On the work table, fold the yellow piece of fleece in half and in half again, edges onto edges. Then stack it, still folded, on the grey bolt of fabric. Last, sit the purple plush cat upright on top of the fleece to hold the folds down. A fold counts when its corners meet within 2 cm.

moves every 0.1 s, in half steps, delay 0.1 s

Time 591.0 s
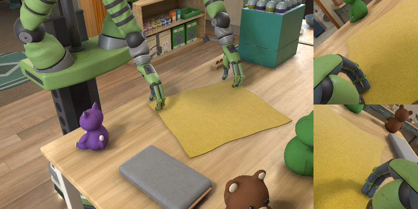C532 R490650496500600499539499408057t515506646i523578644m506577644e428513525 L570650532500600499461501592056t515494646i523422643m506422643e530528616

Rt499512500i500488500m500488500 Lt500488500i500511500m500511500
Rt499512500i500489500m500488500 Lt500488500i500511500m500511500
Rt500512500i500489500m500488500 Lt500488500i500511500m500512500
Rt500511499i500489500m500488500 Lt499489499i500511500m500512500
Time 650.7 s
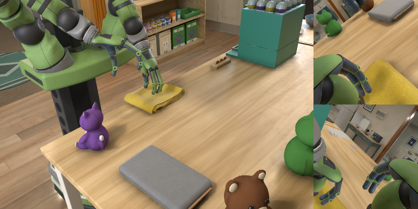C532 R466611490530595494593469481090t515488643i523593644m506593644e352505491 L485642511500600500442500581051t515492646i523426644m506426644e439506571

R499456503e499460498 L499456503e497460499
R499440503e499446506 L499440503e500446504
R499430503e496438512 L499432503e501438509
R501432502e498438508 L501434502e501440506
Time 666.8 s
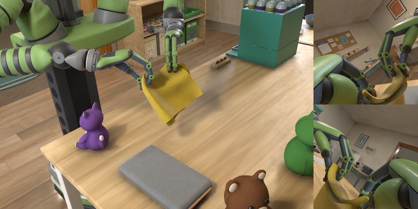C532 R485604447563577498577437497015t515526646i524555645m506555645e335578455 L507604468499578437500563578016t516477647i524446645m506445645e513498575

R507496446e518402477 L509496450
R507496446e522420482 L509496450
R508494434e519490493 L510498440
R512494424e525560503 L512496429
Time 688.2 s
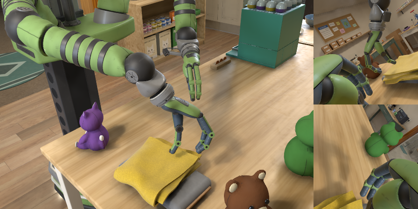C532 R512631403499596473599504509055t515506646i523575644m506575644e406558457 L524625461506584446492555583039t515486646i523432644m506432644e516514565

R508514509478452518500
R506524506482462513500
R504536507489476509500
R502536503
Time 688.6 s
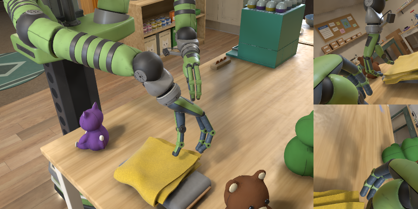C532 R514634403498592462593516534054t515506646i523575644m506575644e411562459 L524625461506584446492555583039t515486646i523432644m506432644e516514565

R499528503
hold
R498504504
hold
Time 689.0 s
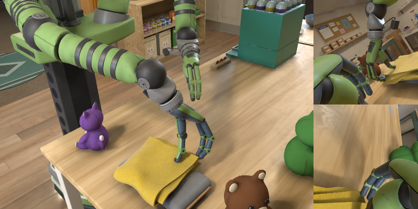C532 R514638403498592461591517536054t515506646i523575644m506575644e412564460 L524625461506584446492555583039t515486646i523432644m506432644e516514565

hold
hold
R499498503496502505500t500505501i500494500m500495500
R500500504493504507500
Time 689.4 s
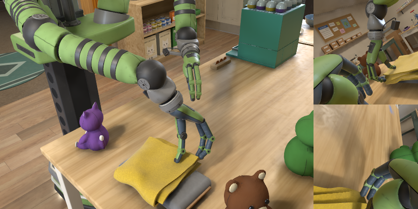C532 R514638403498592460591518536053t515507646i523574644m506575644e412564460 L524625461506584446492555583039t515486646i523432644m506432644e516514565

R500500504493504507500i500494500m500495500
Rt500504500i500494500m500495500
Ri500494500m500495500
R498496501t500504500i500494500m500495500
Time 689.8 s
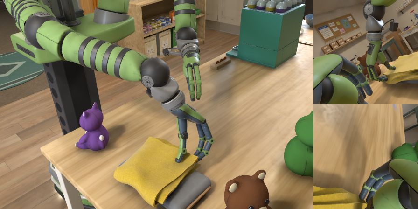C532 R514639403494590458591522534041t515511646i523566644m506567644e414563461 L524625461506584446492555583039t515486646i523432644m506432644e516514565

R497496499t500505500i500494500m500495500
R497494499t500505500i500494500m500495500
R496494500t500505500i500494499m500495500
R496494500t500505500i500493499m500495500
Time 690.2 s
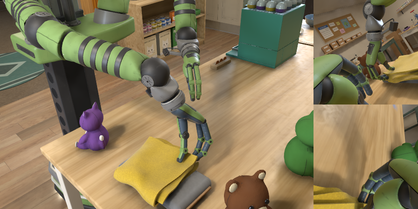C532 R514638403494590458591522534029t515517647i524560644m506561644e414562461 L524625461506584446492555583039t515486646i523432644m506432644e516514565

R496494500t500505500i499494500m500495500
R497494499t500505500i499495500m500495500
R497494499t500505500i500494500m500495500
Rt500505500i500494500m500495500
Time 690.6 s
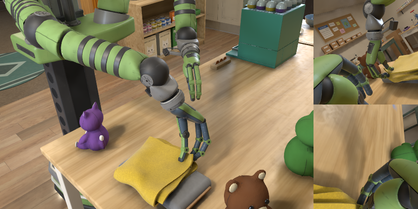C532 R513638403494590458591522534017t515522647i523554644m506555644e413562461 L524625461506584446492555583039t515486646i523432644m506432644e516514565

Rt500505500i500494500m500495500
R497496502t500505500i499493499m500495500
Rt500505500i499492499m500495500
Rt500505500i499497499m500495500
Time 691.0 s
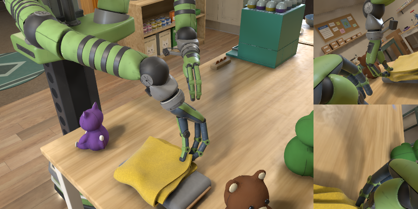C532 R513637402494590458591522534009t515525646i524550645m506549644e413562461 L524625461506584446492555583039t515486646i523432644m506432644e516514565

Rt500505500m500495500
Rt500501500i499498498m500494500
Ri499496498m500499499
Rt501507500i499493497m500498498
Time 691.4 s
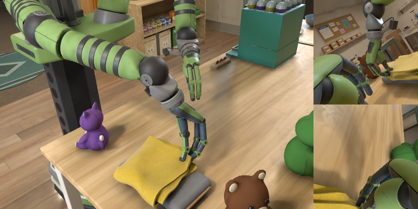C532 R513637402494590458591522534007t515525646i523549644m506545645e413562460 L524625461506584446492555583039t515486646i523432644m506432644e516514565

Rt501513500i498490496m500497497
Rt501517499i498489495m500495497
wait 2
Ri497490496
R499498503
R503500505
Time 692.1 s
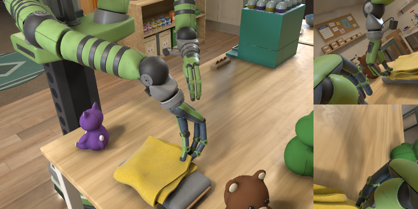C532 R513637402494590458591522534004t515527646i523547644m506545644e413562460 L524625461506584446492555583039t515486646i523432644m506432644e516514565

R510502508t501516499
R515506509
R519506512m499494497
R521506515
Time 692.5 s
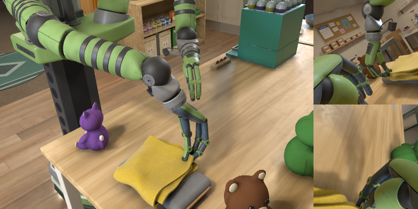C532 R515638403494590458591522534004t515527646i523546644m506546644e416563462 L524625461506584446492555583039t515486646i523432644m506432644e516514565

R521506515
R515504512
hold
hold
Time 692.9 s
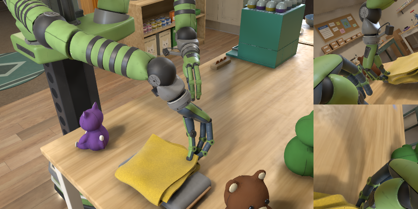C532 R518639405494590457591522534004t514527646i523546644m506546644e419564464 L524625461506584446492555583039t515486646i523432644m506432644e516514565

hold
R500492504
R499484503
R499478503
R500476504
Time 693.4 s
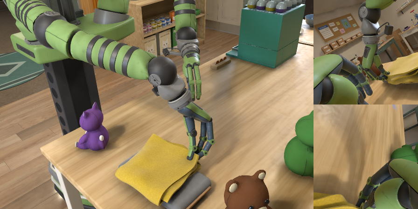C532 R518638405494590457591522534004t514527646i523546644m506546644e419563464 L524625461506584446492555583039t515486646i523432644m506432644e516514565

R501480506
R501484509
hold
hold
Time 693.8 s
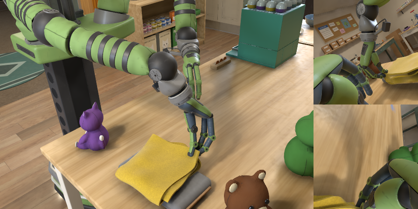C532 R519635405494590458591522534004t514527646i523546644m506546644e418561464 L524625461506584446492555583039t515486646i523432644m506432644e516514565

hold
hold
hold
R497488502
R494482501
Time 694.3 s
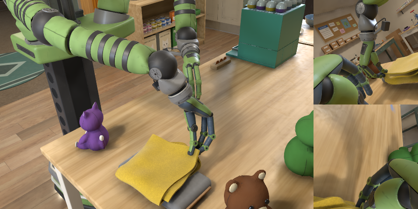C532 R519635406494590458591522534004t514527646i523546644m506546644e418561463 L524625461505584446492555583039t515486646i523432644m506432644e516514565

R493474500
R491474501
R494480501
hold
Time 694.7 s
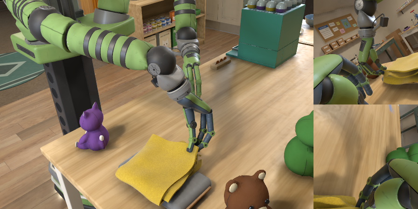C532 R518631405494590458591522534004t514527646i523546644m506546644e417558462 L524625461506584446492555583039t515486646i523432644m506432644e516514565

hold
hold
hold
hold
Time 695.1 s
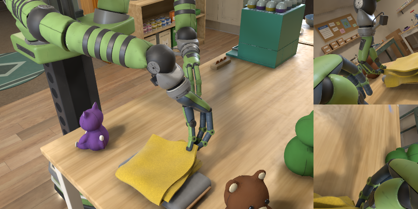C532 R518631405494590458591522534004t514527646i523546644m506546644e416558462 L524625461506584446492555583039t515486646i523432644m506432644e516514565

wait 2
Rt498491500
hold
Rt498491500
hold
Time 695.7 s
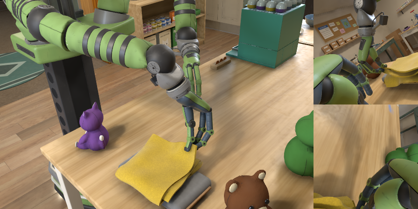C532 R518631405494590458591522534007t512518646i521540641m505541642e416558462 L524625461506584446492555583039t515486646i523432644m506432644e516514565

hold
hold
hold
hold
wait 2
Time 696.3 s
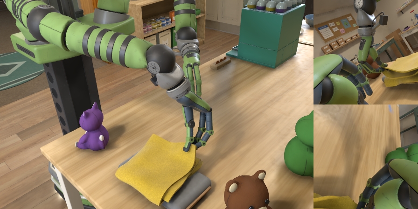C532 R518631405494590458591522534008t512517646i521539641m505540641e416558462 L524625461506584446492555583039t515486646i523432644m506432644e516514565

hold
Ri500504500
hold
Ri500504500
Ri500504500
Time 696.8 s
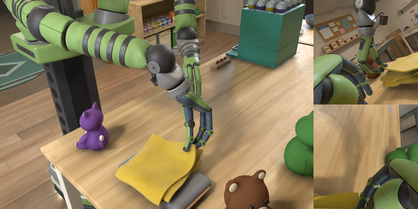C532 R518631405494590458591522534010t512517646i521543641m505540641e416558462 L524625461506584446492555583039t515486646i523432644m506432644e516514565

Ri500504500
Ri500504500
Ri500504500
Ri500505501
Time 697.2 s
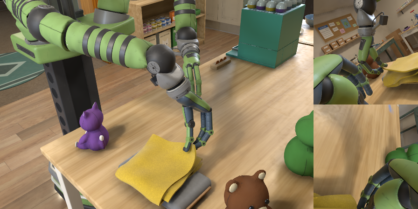C532 R518631405494590458591522534012t512517646i521547641m505540641e416558462 L524625461506584446492555583039t515486646i523432644m506432644e516514565

Ri500505501
Ri501506501
Ri501505501
Ri501506501
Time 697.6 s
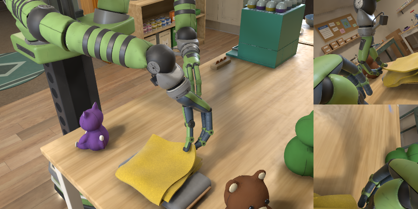C532 R518631405494590458591522534016t512517646i522554642m505540641e416558462 L524625461506584446492555583039t515486646i523432644m506432644e516514565

Ri501506501
Ri501506501
R500502504i501506501
R506510510
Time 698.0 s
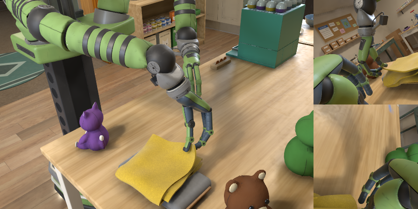C532 R518631405494590458591522534019t512517646i523561643m505540641e416558462 L524625461506584446492555583039t515486646i523432644m506432644e516514565

R512518516
R517524520
R520528521
R523530521
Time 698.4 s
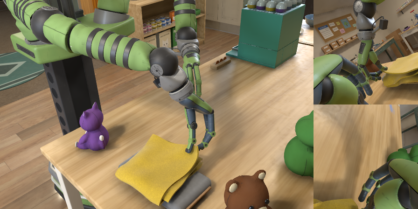C532 R520635408494590458591522534020t512517646i523564644m505540641e419560464 L524625461506584446492555583039t515486646i523432644m506432644e516514565

R522526519
R520522521
R513516518
hold
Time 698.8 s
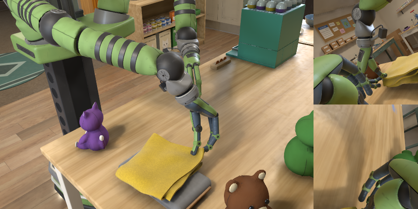C532 R524639410494590458591522534021t512516646i523564644m505540641e423563467 L524625461506584446492555583039t515486646i523432644m506432644e516514565

hold
hold
hold
R499500503t504501500i500502500m501525502
R500500504t504498500i500504500m501536501
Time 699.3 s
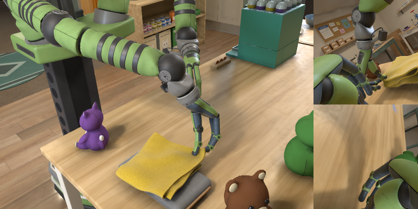C532 R524640411494590457591522534023t513517646i523564644m506545642e424564467 L524625461506584446492555583039t515486646i523432644m506432644e516514565

R502498503501498494500t504497500m501528501
R501494502504496491500t501497500m500508501
R500492500506494487500m500497501
R500492500508494486500t499500500
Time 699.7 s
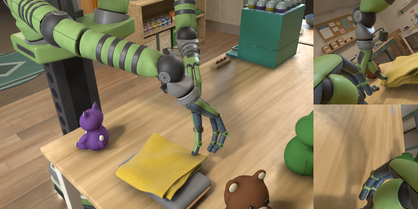C532 R525640411498591459592518536040t516514646i523568644m506570644e422564466 L524625461506584446492555583039t515486646i523432644m506432644e516514565

Rt499500500m500498500
R502496503503496493500
hold
hold
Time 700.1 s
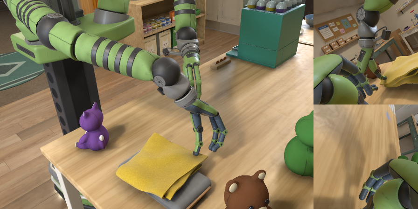C532 R526639411503592461591513538039t515514646i523568644m506568643e420565465 L524625461506584446492555583039t515486646i523432644m506432644e516514565

hold
hold
R492474498505516497500t500494499i500506500m500506500e486494492
R485452495511530495500
R472440485518546491500
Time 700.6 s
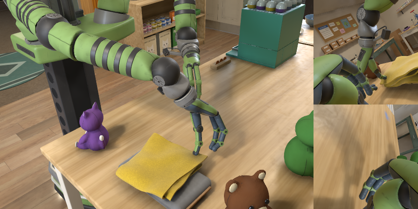C532 R525637410502593463594511533046t515511646i523572644m506572644e418564464 L524625461505584446492555583039t515486646i523432644m506432644e516514565

R462444477522556491500t500497500
R451460467526562489500
R446474463526566489500
R438486458528566487500
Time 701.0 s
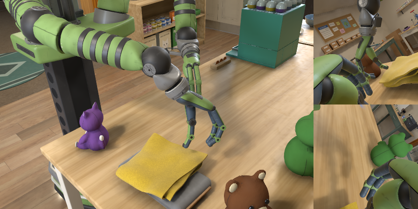C532 R518630406497597476600503501050t515508646i523573644m506574644e410557459 L524625461506584446492555583039t515486646i523432644m506432644e516514565

R435490456528566487500
R435494456528566487500e454484479 Le503504501
R438498458526564489500e462490484 Le494500494
R447514465522554491500
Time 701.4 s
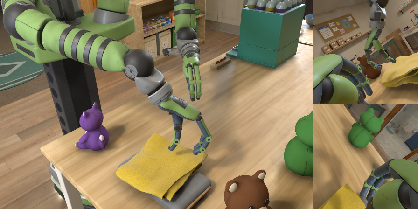C532 R508629400498600492594499465051t515508646i523573644m506574644e402553455 L524625461506584446492555583039t515486646i523432644m506432644e516514565

R456532471517542494500
R469546481510526496500
R483548492
R492536498
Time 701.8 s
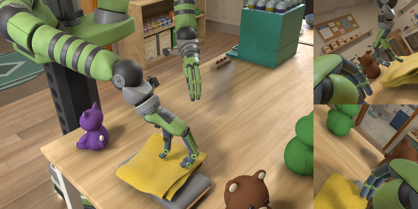C532 R502635396500600500586500448051t515508646i523573644m506574644e399555454 L524625461506584446492555583039t515486646i523432644m506432644e515514565

hold
hold
hold
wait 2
R494500499500502500500t499500499
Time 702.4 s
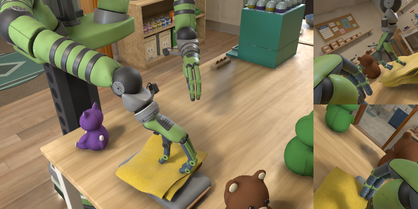C532 R502638396500600500585500448050t515508646i523573644m506574643e399556454 L524625461506584446492555583039t515486646i523432644m506432644e515514565

R491502496500504500500
R485502491500506500500
R480500487500508500500t499498499m499500500
R476500484500508500500t498497499i499500500
